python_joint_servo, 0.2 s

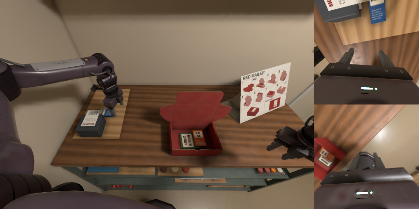R joints 118 74 -121 110 -79 2 -31, 447 -372 1051, 11 0 -99, -42 -91 -5, 41. L joints 104 57 -118 88 -72 6 32, 518 362 995, 4 1 -100, 100 1 4, 77. Torso joints 822. Base. Head 16 47. Camera 132 22 1533, 65 19 -73, 27 -96 0
right.servo_j([2.066, 1.292, -2.108, 1.916, -1.380, 0.043, -0.536])
right.gripper.move(0.041)
left.servo_j([1.809, 0.990, -2.057, 1.542, -1.256, 0.105, 0.555])
left.gripper.move(0.077)
torso.move(0.822)
base.move(0.000, 0.000, 0.000)
head.move(0.278, 0.820)

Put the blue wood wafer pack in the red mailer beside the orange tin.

right.servo_j([2.066, 1.291, -2.108, 1.915, -1.380, 0.043, -0.536])
left.servo_j([1.779, 0.960, -2.078, 1.331, -1.252, 0.174, 0.533])
head.move(0.276, 0.821)
